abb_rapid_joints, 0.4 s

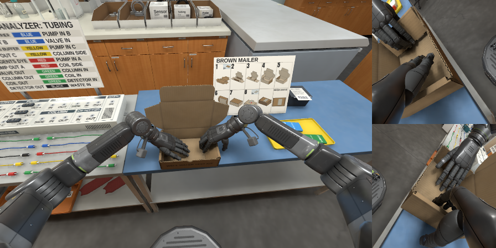R joints 50 42 -57 90 91 -69 -57, 447 -148 829, 0 1 -100, -1 100 1, 75, tips 15 4 126, 20 92 128, 4 97 126, -12 93 122, -28 95 107. L joints 47 28 -57 93 66 -76 -37, 437 72 808, 2 18 -98, -6 98 17, 30, tips 55 -104 74, 26 -144 97, 4 -153 102, -18 -145 97, -39 -121 88. Torso joints 307. Base. Head -3 46. Camera 86 -4 1397, 67 -3 -74, -5 -100 0
T_ROB_R: MoveAbsJ [50.0,41.9,-57.3,90.1,90.8,-69.5,-56.8], vmax, fine, tool0;
T_ROB_R: g_MoveTo 75.3;
T_ROB_R: Set_thumb [15.2,4.3,125.8];
T_ROB_R: Set_index [20.4,92.3,127.8];
T_ROB_R: Set_middle [4.2,96.8,125.6];
T_ROB_R: Set_ring [-12.2,93.5,121.6];
T_ROB_R: Set_little [-28.1,95.0,107.0];
T_ROB_L: MoveAbsJ [47.1,28.3,-56.7,93.5,66.4,-75.8,-37.3], vmax, fine, tool0;
T_ROB_L: g_MoveTo 29.8;
T_ROB_L: Set_thumb [55.2,-103.7,74.0];
T_ROB_L: Set_index [26.5,-143.7,96.6];
T_ROB_L: Set_middle [4.4,-153.2,101.8];
T_ROB_L: Set_ring [-18.1,-145.0,97.3];
T_ROB_L: Set_little [-39.3,-120.7,88.2];
Set_torso [306.8];
Set_base [0.0,0.0,0.0];
Set_head [-2.8,45.9];

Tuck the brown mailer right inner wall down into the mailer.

T_ROB_R: MoveAbsJ [50.8,41.6,-57.6,90.6,90.1,-70.1,-55.4], vmax, fine, tool0;
T_ROB_R: g_MoveTo 81.6;
T_ROB_R: Set_thumb [15.2,-1.2,125.8];
T_ROB_R: Set_index [21.4,100.4,125.8];
T_ROB_R: Set_middle [4.2,98.8,125.6];
T_ROB_R: Set_ring [-12.2,97.5,121.6];
T_ROB_R: Set_little [-28.1,97.5,105.5];
T_ROB_L: MoveAbsJ [48.0,27.2,-58.6,92.0,64.7,-78.0,-36.3], vmax, fine, tool0;
T_ROB_L: g_MoveTo 14.7;
T_ROB_L: Set_thumb [55.3,-104.1,74.7];
T_ROB_L: Set_index [26.5,-144.0,96.4];
T_ROB_L: Set_middle [6.4,-137.3,116.6];
T_ROB_L: Set_ring [-18.1,-145.3,97.1];
T_ROB_L: Set_little [-39.7,-122.9,84.9];
Set_head [-3.0,45.8];
